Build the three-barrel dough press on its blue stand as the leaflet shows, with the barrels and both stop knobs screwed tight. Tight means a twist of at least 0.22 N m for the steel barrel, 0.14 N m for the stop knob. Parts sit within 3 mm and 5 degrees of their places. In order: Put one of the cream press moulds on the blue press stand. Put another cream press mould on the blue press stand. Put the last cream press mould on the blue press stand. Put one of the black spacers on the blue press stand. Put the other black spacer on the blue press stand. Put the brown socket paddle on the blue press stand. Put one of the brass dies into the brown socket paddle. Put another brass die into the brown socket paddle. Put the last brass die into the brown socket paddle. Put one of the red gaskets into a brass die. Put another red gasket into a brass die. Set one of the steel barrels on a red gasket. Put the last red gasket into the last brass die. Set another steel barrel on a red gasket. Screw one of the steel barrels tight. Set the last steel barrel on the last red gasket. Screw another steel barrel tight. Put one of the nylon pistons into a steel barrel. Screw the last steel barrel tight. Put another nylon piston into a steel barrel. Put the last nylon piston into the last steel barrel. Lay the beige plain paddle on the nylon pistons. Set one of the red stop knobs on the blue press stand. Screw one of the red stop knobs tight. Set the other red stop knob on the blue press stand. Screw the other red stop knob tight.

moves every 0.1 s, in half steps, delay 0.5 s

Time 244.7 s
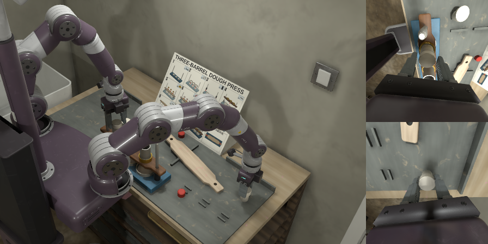C541 R564800495500600500556500583040e518692479 L440770551500600500585500552050e409653533

R497476500 L497480500
R496466502 L499472502
R492458503 L501468508
R486454507 L504472517
R471452512 L514484536
R459450520500502500500 L520498553500500500505
R445452526 L525506565
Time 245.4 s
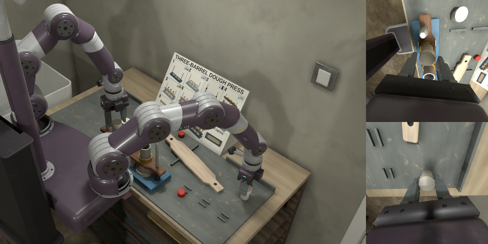C541 R564795495500600500556500583040e517689479 L440766552500600500585500552050e406651532

R435454531502504501500 L527508569501500498497
R433456531500504503500 L521516567501498498500
R431456530500504503500 L514524560501494498500
R430458531500504500500 L502538555501490498500
R428458533500504500500 L490550550503486500500
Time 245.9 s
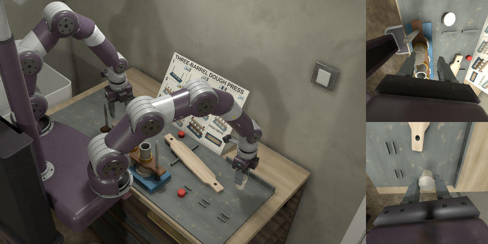C541 R556783499501600500557500582040e510676480 L445763563499600499585501552055e408652537

R428458533500504503500 L483554546503484500500
R430458531500504503500 L481552542501486498500
R430458531500504503500 L485548535501488498500
R431460533500504503500 L489544528503490500500
R430468534500504503500 L491540519503494500500
